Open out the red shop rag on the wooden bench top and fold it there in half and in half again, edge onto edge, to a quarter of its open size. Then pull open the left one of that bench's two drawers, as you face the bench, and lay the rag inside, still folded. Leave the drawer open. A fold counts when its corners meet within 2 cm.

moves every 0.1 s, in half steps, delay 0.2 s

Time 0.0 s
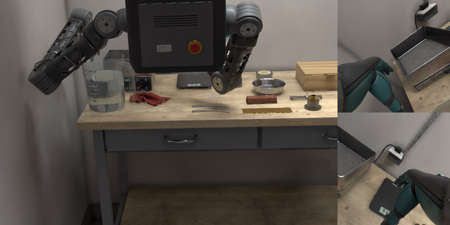C522 R508632786501600500505500600096t515488623i521606624m504606625r487607622e552650719 L409634783500600501495501400096t515512623i521394624m504394625r487393622e377630685

hold
R500496500 L500496500
R500482500e500482500 L500482500e500482500
R500466500e501464498 L500466500e500464500
R499452502e499454502 L499452502e500454500
R500448500e497452505 L500448500e497454505
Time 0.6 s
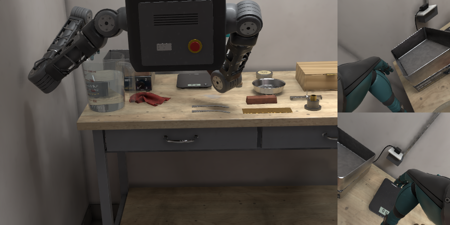C522 R508629785501600500505500600096t515488623i521606624m504606625r487607622e552648720 L409631783500600501495501400096t515512623i521394624m504394625r487393622e377629685

R500450500e497454505 L500450500e498454503
R500456500e500458500 L500456500e500458500
R500458500e500458500 L500458500e500458500
R500460500e501460498 L500460500e500458500
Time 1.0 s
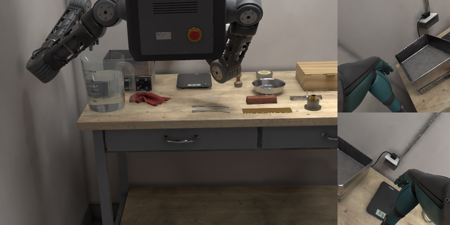C522 R508619786501600500505500600096t515488623i521606624m504606625r487607622e552638720 L409620783500600501495501400096t515512623i521394624m504394625r487393622e376619685

R500468500e504464493 L500468500e503462495
Re505478491 Le504476493
hold
hold
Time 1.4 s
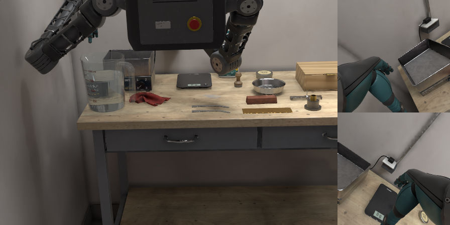C522 R508611786501600500505500600096t515488623i521606624m504606625r487607622e552629720 L409612783500600501495501400096t515512623i521394624m504394625r487393622e377610685

hold
hold
R500498500 L500498500
B494500500
